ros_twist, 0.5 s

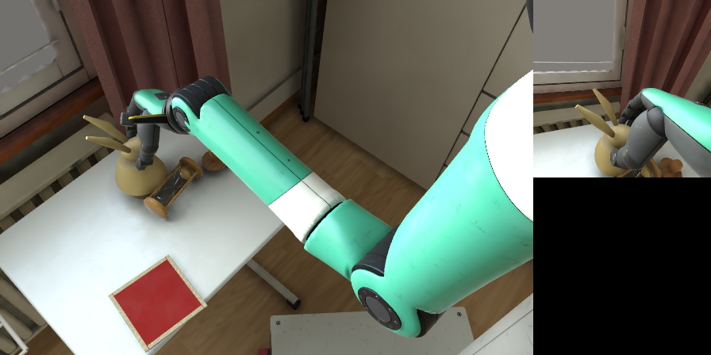R 492 -406 789, 41 10 -91, 24 -97 0, 53, tips 22 19 153, 30 91 154, 6 93 155. Camera 277 177 1525, -3 -56 -83, -100 5 0

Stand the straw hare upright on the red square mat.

twist: {linear: {x: 0.000, y: 0.000, z: 0.000}, angular: {x: 0.00, y: 0.00, z: 0.00}}
gripper: {position: 0.028}
thumb: {thumb_x: -0.002, thumb_y: 0.004, thumb_z: 0.000}
index: {index_x: 0.000, index_y: -0.014, index_z: 0.000}
middle: {middle_x: 0.000, middle_y: -0.008, middle_z: 0.000}
